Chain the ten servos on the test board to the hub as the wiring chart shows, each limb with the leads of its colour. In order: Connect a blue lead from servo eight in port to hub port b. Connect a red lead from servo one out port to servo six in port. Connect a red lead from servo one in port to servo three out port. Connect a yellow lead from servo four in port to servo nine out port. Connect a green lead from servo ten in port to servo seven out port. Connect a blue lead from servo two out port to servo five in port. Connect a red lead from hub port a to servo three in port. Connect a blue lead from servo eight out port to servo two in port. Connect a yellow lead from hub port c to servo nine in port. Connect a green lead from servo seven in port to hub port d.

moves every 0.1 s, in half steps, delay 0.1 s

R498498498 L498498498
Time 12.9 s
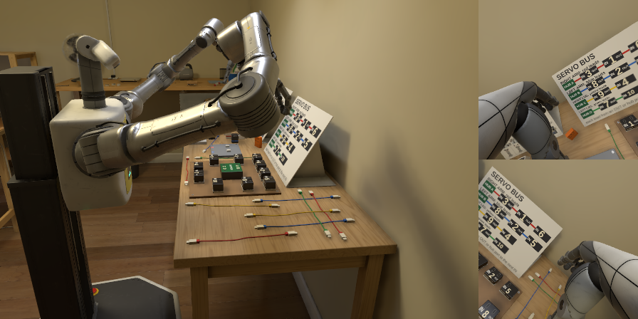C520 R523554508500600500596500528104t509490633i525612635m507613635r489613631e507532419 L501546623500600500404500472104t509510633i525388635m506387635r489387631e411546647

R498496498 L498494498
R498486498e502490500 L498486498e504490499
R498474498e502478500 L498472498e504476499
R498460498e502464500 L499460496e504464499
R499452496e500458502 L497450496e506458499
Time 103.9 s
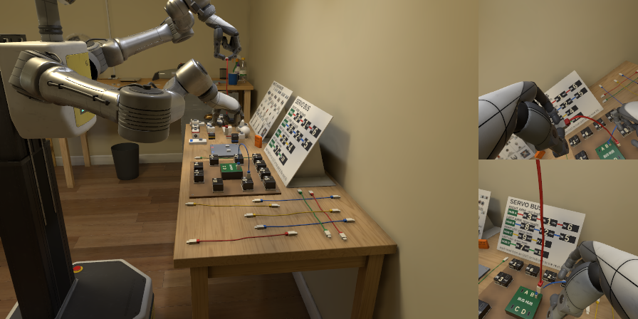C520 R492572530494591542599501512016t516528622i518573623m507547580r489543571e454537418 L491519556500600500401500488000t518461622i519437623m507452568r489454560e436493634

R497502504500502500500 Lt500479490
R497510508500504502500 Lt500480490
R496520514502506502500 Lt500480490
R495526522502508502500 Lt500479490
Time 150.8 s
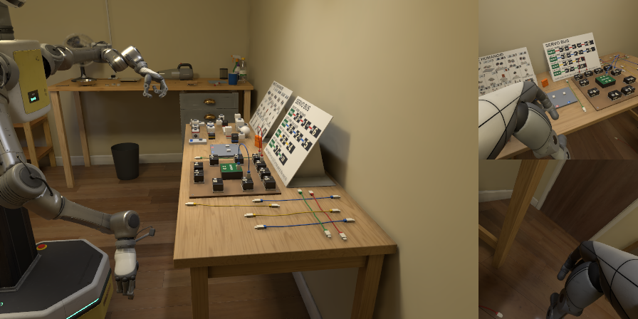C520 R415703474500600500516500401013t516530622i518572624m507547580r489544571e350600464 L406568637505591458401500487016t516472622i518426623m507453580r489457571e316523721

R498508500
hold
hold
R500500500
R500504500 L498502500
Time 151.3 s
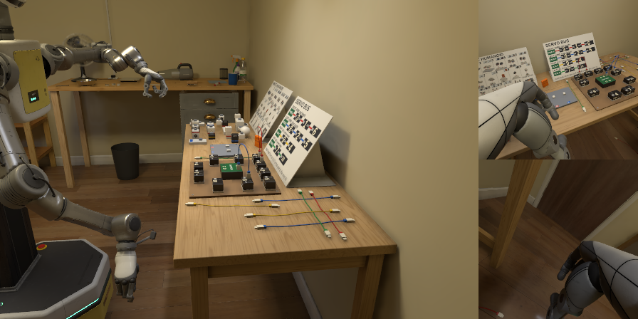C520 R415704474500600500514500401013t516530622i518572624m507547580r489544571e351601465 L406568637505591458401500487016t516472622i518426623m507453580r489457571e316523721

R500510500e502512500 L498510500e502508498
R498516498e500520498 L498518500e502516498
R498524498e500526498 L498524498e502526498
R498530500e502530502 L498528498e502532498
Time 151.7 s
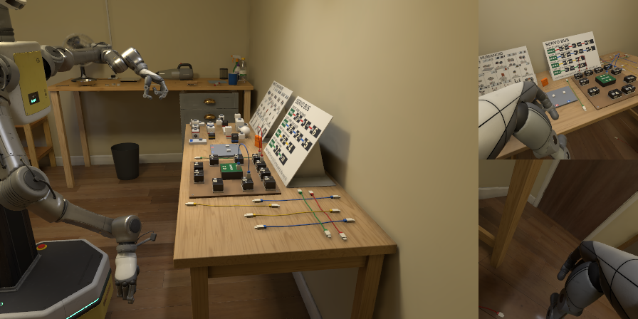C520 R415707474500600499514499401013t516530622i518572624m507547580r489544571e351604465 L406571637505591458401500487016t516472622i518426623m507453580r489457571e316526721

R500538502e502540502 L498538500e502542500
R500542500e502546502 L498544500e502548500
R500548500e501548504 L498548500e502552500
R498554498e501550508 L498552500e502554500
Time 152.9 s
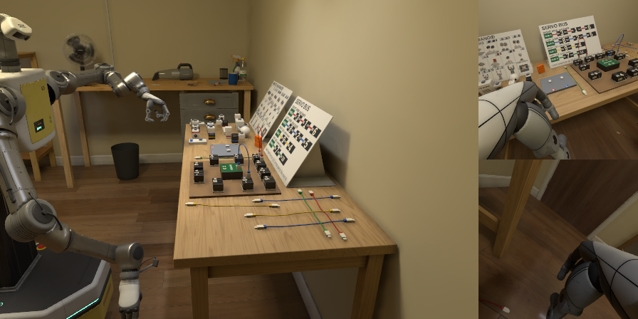C520 R415734475500600500514500401013t516530622i518572624m507547580r489544571e351630466 L406598637505591458401500487016t516472622i518426623m507453580r489457571e316552721

R500546500e501546504 L498546500e502550500
R500542500e500546502 L498542500e502546500
R498544500e500546502 L498544500e502548500
R498544500e500546500 L498544498e502546498
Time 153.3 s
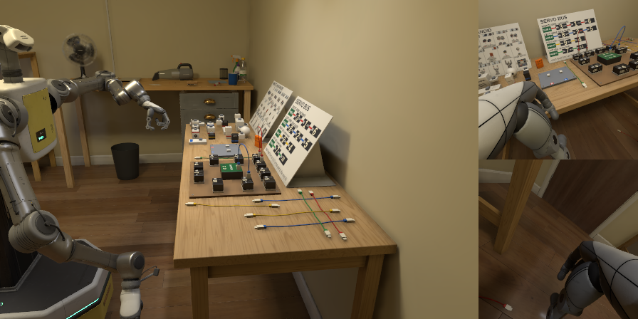C520 R415744474500600500514500401013t516530622i518572624m507547580r489544571e351639466 L406608637505591458401500487016t516472622i518426623m507453580r489457571e317562721

R498546500e502548502 L498546500e502550500
R500544500e502546500 L498542500e502548500
R500544500e502546502 L498544500e502550500
R500542500e500546502 L498544500e502546498
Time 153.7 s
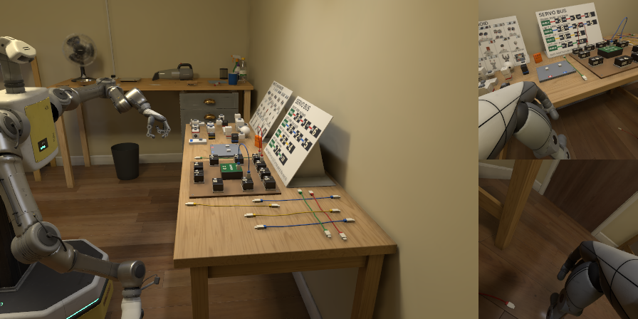C520 R415754474500600500514500401013t516530622i518572624m507547580r489544571e351649466 L406617637505591458401500487016t516472622i518426623m507453580r489457571e316572721

R500546500e499546504 L498546500e502548498
R500544500e502546502 L498542498e502546498
R500544500e502546502 L498544498e504548499
R498546500e500546502 L498546500e502550500
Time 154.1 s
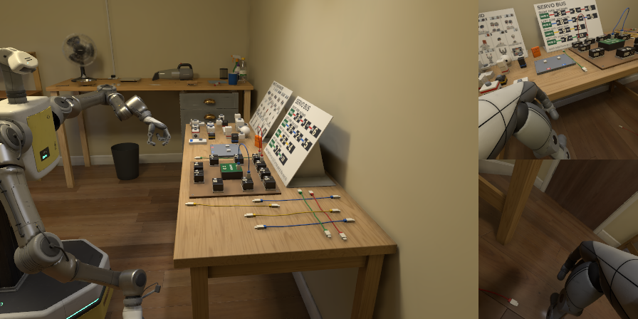C520 R415764474500600500514500401013t516530622i518572624m507547580r489544571e351661466 L406628637505591458401500487016t516472622i518426623m507453580r489457571e317583721

R498544500e500546502 L498544500e502548500
R500542500e500546502 L498542500e502546500
R500542498e500544502 L498542500e502546498
R500542500e500544500 L500542500e502546498
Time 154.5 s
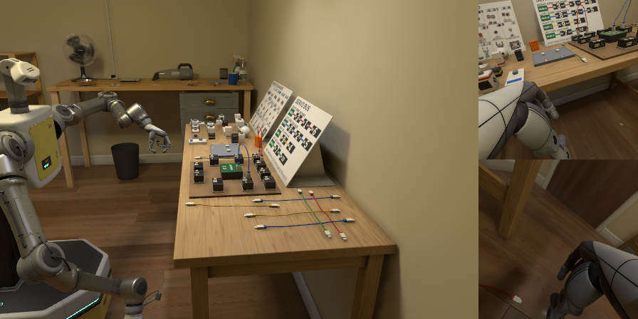C520 R415772474500600500514500401013t516530622i518572624m507547580r489544571e351668466 L406636637505591458401500487016t516472622i518426623m507453580r489457571e317590721

R500544500e502544502 L500544500e504546499
R500544500e502544502 L498544498e502546498
R498542500e500544500 L498540498e502546500
R500544500e500546502 L498544500e502548500
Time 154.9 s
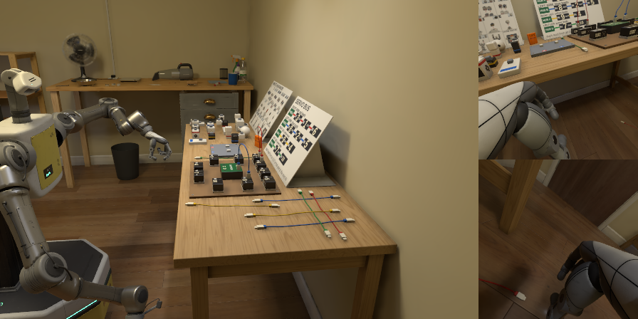C520 R415782474500600499514500401013t516530622i518572624m507547580r489544571e351677466 L406645637505591458401500487016t516472622i518426623m507453580r489457571e317599721

R500544500e500546502 L498544500e502548500
R500544500e500546502 L498544500e502548500
R500542500e500544500 L498542500e502546500
R498544500e500546502 L498544500e502548500
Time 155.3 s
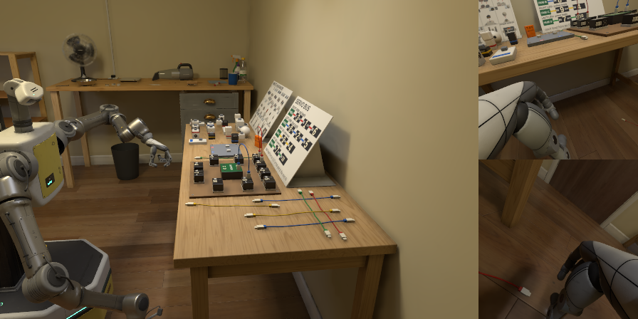C520 R415791474500600500514500401013t516530622i518572624m507547580r489544571e351686466 L406654637505591458401500487016t516472622i518426623m507453580r489457571e317609721

R500542500e500544502 L500542500e502546498
R500540500e500542498 L500538498e502542498
R500532500e501540492 L498532498e502538498
R498526500e499534492 L498526500e502532500
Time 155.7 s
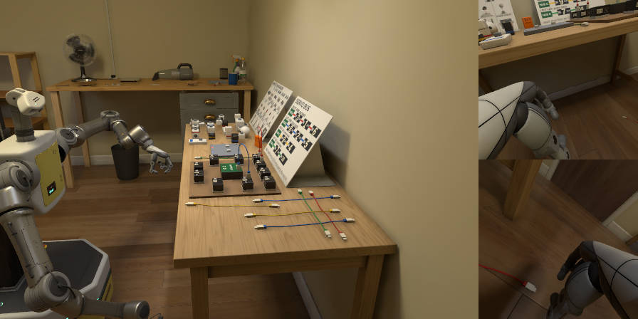C520 R415800474500600500514500401013t516530622i518572624m507547580r489544571e351695466 L406663637505591458401500487016t516472622i518426623m507453580r489457571e317618721

R500518500e500522498 L498518500e502524500
R500512500e502512502 L500510500
Re501506504
hold
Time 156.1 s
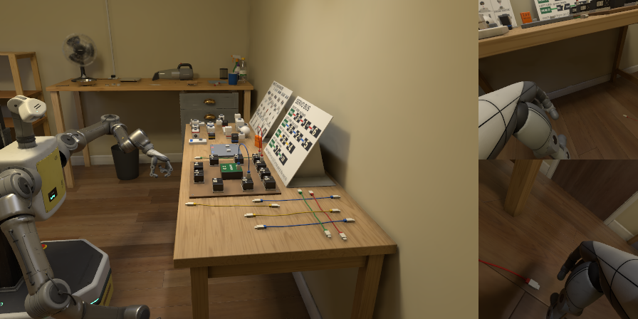C520 R415804474500600499514499401013t516530622i518572624m507547580r489544571e351700465 L406667637505591458401500487016t516472622i518426623m507453580r489457571e317623721

hold
R504506501 L498500500
R510512499502500500500
R521524497
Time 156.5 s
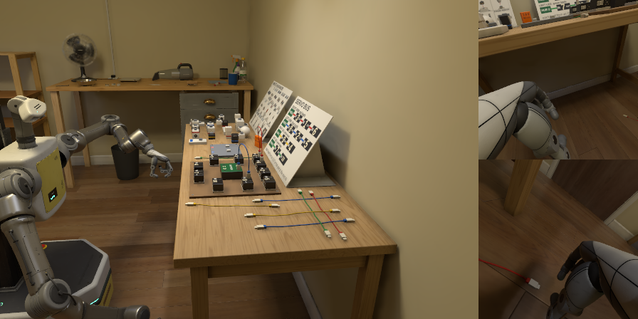C520 R416805474500600500514500401013t516530622i518572624m507547580r489544571e351701466 L406668637505591458401500487016t516472622i518426623m507453580r489457571e317623721

R529534494
R529540494
R527538495500498498500
R517534496
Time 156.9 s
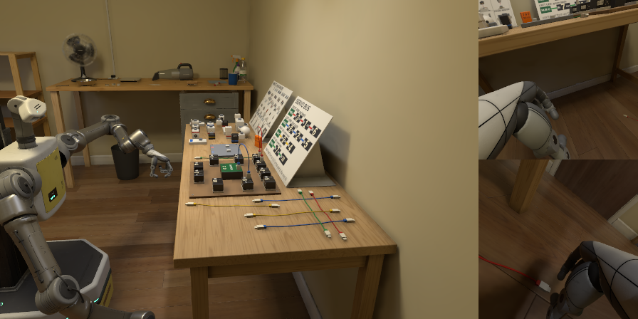C520 R421811473499600501514501401013t516530622i518572624m507547580r489544571e355703474 L406668637505591458401500487016t516472622i518426623m507453580r489457571e317623721

R508528499
R502522498
R500514500
R500506500
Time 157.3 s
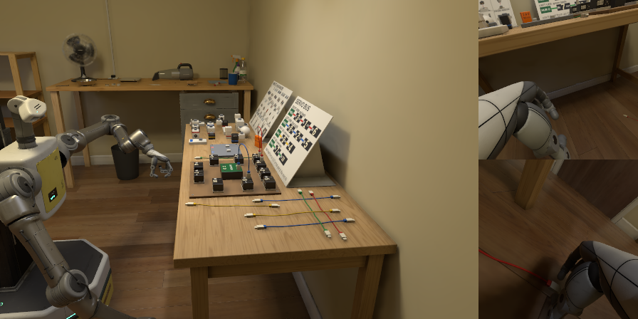C520 R423817473500600501515501401013t516530622i518572624m507547580r489544571e357706484 L406668637505591458401500487016t516472622i518426623m507453580r489457571e317623721

hold
hold
hold
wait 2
R500500500
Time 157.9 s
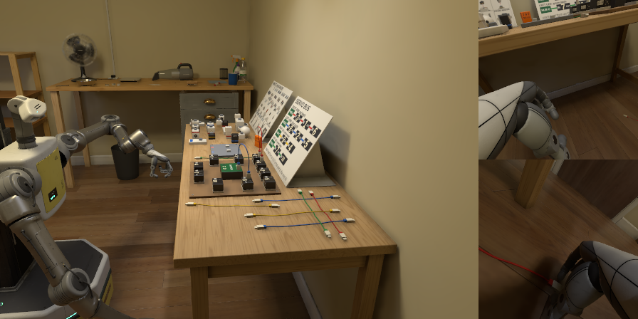C520 R423818473500600501515501401013t516530622i518572624m507547580r489544571e357706486 L406668637505591458401500487016t516472622i518426623m507453580r489457571e317623721

hold
R500500500
hold
hold
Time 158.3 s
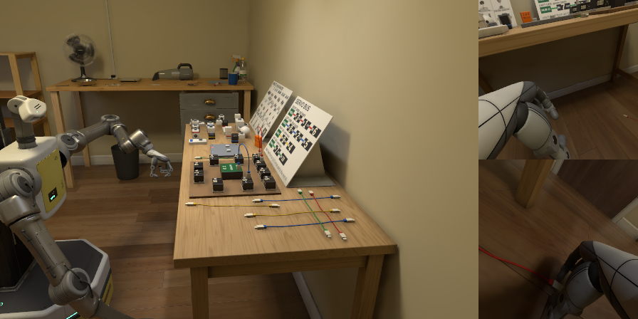C520 R423819473500600501515501401013t516530622i518572624m507547580r489544571e357706486 L406668637505591458401500487016t516472622i518426623m507453580r489457571e317623721

hold
R498502500
R498506500
R500508500
R500508502
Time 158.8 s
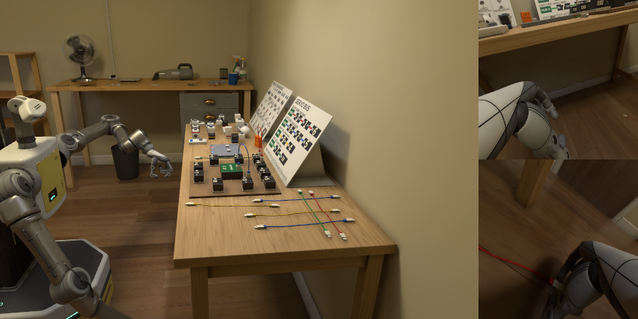C520 R423819473500600500515500401013t516530622i518571623m507547580r489544571e357707487 L406668637505591458401500487016t516472622i518426623m507453580r489457571e317623721

R500498500
R500498502
hold
hold
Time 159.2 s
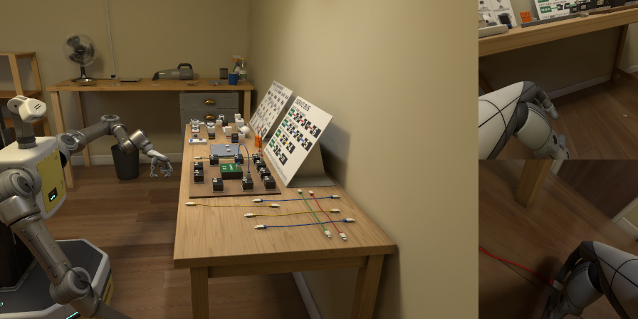C520 R423819473500600500515500401013t516530622i518571623m507547580r489544571e357707488 L406668637505591458401500487016t516472622i518426623m507453580r489457571e317623721

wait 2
Ri500501501
R500500502
Rt500501500i500500501
R500502502i500499500
Rt501507498i501493498m500500499r500500499
Rt501514496i502486495m500500497r500500497
R499500504t502520493i504480491m500500496
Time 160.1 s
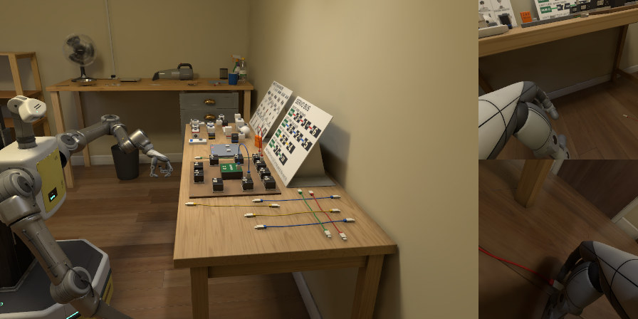C520 R423819472500600500515500401010t517532622i518570623m507547580r489544571e357707488 L406668637505591458401500487016t516472622i518426623m507453580r489457571e317623721

Rt499496502i499504503m500501502r500500502
R498498500t499494502i499506503m500500502
R498500500t499493502i498507503m500500503
R498502500t500499501i499503502
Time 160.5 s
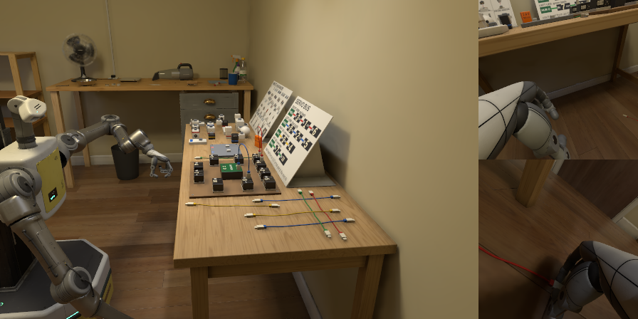C520 R423820473500600501515501401006t517534622i519565623m507547579r489544571e357707488 L406668637505591458401500487016t516472622i518426623m507453580r489457571e317623721

Rt501504501i500498502
Ri500497501
R498502500t501505500i500496501
Rt501506500i500496501
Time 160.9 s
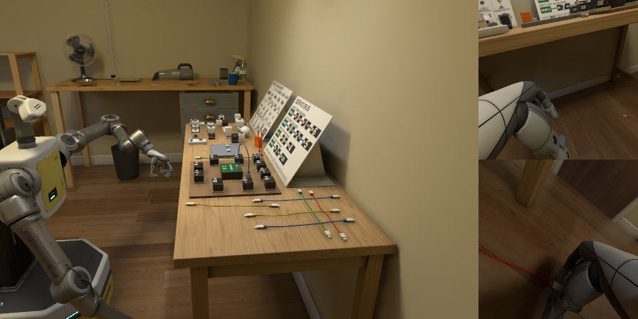C520 R423819473500600500515500401003t517536623i519564623m507547580r489544572e357707488 L406668637505591458401500487016t516472622i518426623m507453580r489457571e317623721

R498502502t500503499i500499500
Rt501510496i502491496m500500498r500500498
R498502502t502518492i504484491m500500496r500500497
Rt502521491i504480489r500500497
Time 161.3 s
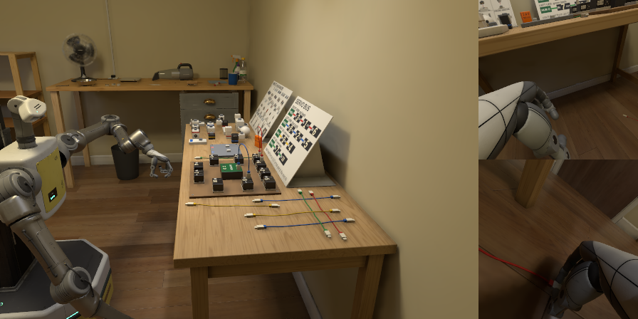C520 R423819473500600500515500401000t518539622i520563623m507547579r489544570e357707488 L406668637505591458401500487016t516472622i518426623m507453580r489457571e317623721

Rt502519492i501481489m500500496r500500497
Rt502520491i499481489m500500497r500500497
Rt502521491i503481489m500500497r500500497
Rt502521491m500500497r500501497
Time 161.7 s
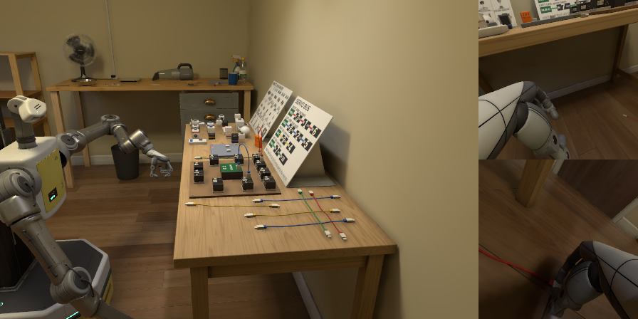C520 R423820473500600501515501401000t518539622i520562623m507547574r489544567e357707488 L406668637505591458401500487016t516472622i518426623m507453580r489457571e317623721

Rt503521491m500500497r500501497
R498496500t503521491m500500497r500501497
R498492500t503521491m500500497r500501497
R500486500t503521491m500501498
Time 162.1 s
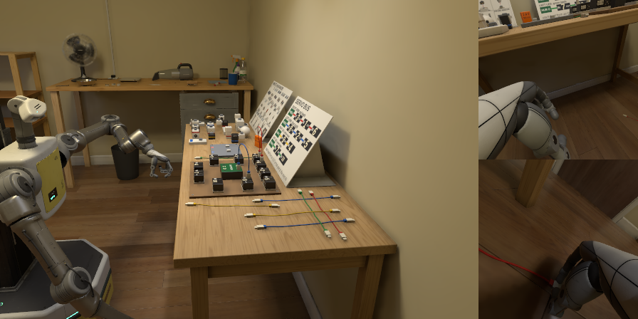C520 R423819473500600501515501401000t518539622i519562623m507547571r489545563e357707488 L406668637505591458401500487016t516472622i518426623m507453580r489457571e317623721

R500480500t503521491m500501498r500501498
R502468500t503521491m500502499
R504456499500498500500t503521491
R508442501500496500500t503521491
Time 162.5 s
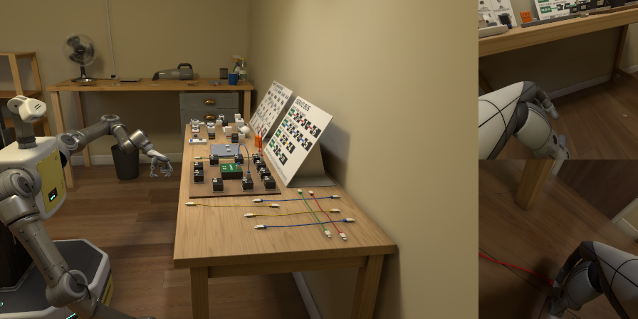C520 R424814473500600500515500401000t518539622i519562623m507549568r489546560e356704479 L406668637505591458401500487016t516472622i518426623m507453580r489457571e317623721

R510432501500494500500t503521491
R514424502502492500500t503521491e502466438
R516418502502492500500t503521491e506462440
R518414502500492502500t502521491e509460447
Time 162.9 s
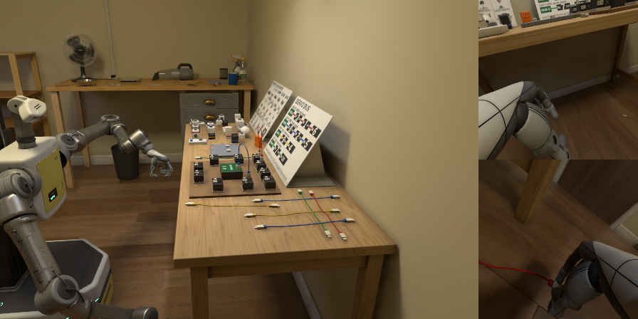C520 R425802473501600500519500402001t518539622i519562623m507549568r489546560e355700469 L406668637505591458401500487016t516472622i518426623m507453580r489457571e317623721

R518414502500492502500t502521491e508462453
R518414502502490500500t502521491e508460455
R518416502502490500500t502521491
R516418502500488500500t502521491
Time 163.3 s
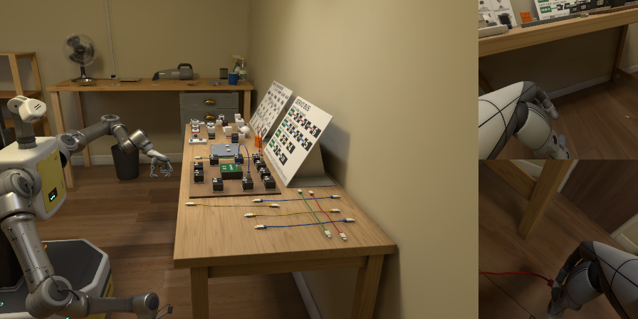C520 R429785474501600500525500403001t518539622i519562623m507549568r489546560e356692458 L406668637505591458401500487016t516472622i518426623m507453580r489457571e317623721

R514422502500488502500t502521491
R510426501500486502500t502521491
R508430501500486500500t502521491e506460467
R504436501500484500500t502521491
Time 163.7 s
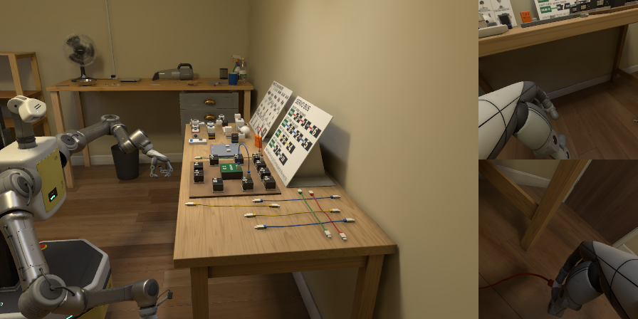C520 R432769474500600500533500406001t518539622i519562623m507549568r489546560e356685450 L406668637505591458401500487016t516472622i518426623m507453580r489457571e317623721

R502438500500484500500t502521491
R502438500502484502500t502521491
R502438500502482500500t502521491
R502438500500482500500t502521491
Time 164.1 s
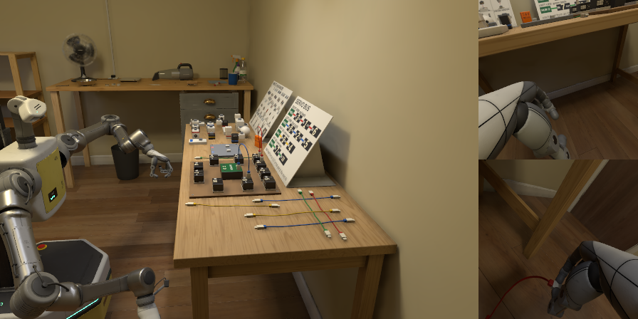C520 R432755474500600500545500411001t518539622i519562623m507549568r489546560e356675442 L406668637505591458401500487016t516472622i518426623m507453580r489457571e317623721

R500434500500482500500t502521491e500454472
R500428500500480500500t502521491
R496422499500476500500t502521491
R492414497500474502500t502521491
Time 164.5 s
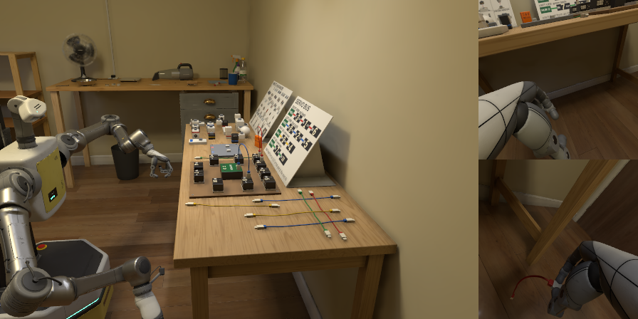C520 R433743474501600500555500417001t518539622i519562623m507549568r489546560e355668437 L406668637505591458401500487016t516472622i518426623m507453580r489457571e317623721

R492406497500474502500t502521491
R490402499502472500500t502521491e485422462
R488398498502470500500t502521491
R488394496500470500500t502521491
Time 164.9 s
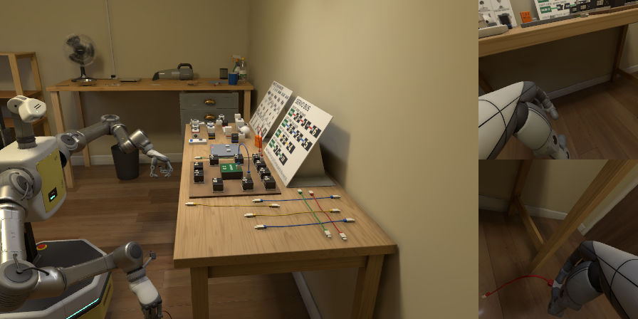C520 R431725474500600500570500429001t518539622i519562623m507549568r489546560e352654429 L406668637505591458401500487016t516472622i518426623m507453580r489457571e317623721

R490394499500472500500t502521491
R490394501500476500500t502521491
R492392501502480502500t502521491
R494390501502484502500t502521491e485418488 Le502502498
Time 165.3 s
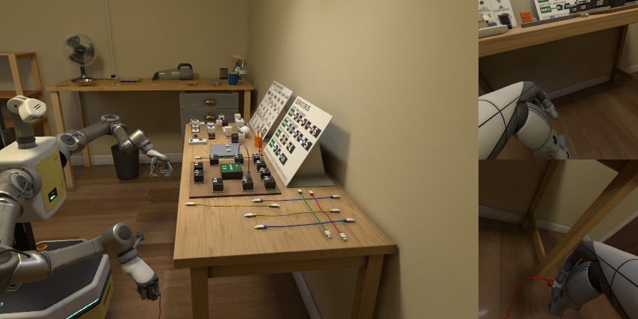C520 R429703474501600500583499444001t518539622i519562623m507549568r489546560e347638423 L406668637505591458401500487016t516472622i518426623m507453580r489457571e317623721

R497388504500488500500t502521491e489426494
R497386506500492500500t502521491e492434499
R499386506t502521491e496442501
R499386508500496500500t502521491
